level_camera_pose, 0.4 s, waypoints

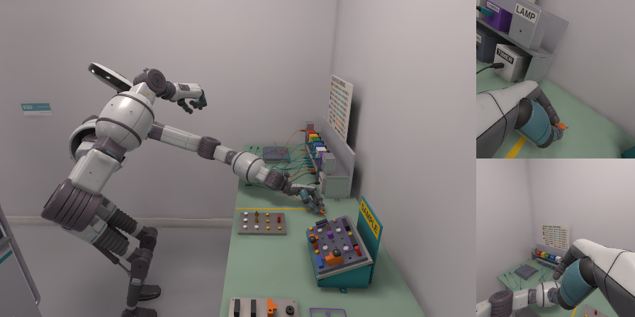R -186 262 1141, 5 78 63, 94 -25 24, 9, tips 21 37 153, 23 79 155, 9 54 92. L 356 760 1122, 45 54 -72, -83 -5 -55, 0, tips 22 -43 153, 24 -71 155, 9 -55 79. Base. Camera 786, -1 40 92, 100 4 0
R453566535505578563594475524009t500500500i500500500m500500500 L589690531545554428417495445000t500500500i500500500m500500500 B500500500

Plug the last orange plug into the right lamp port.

R453566535506578562594475523009i500501500 L582670538545554429417495444000t501489497i502512496m500501500
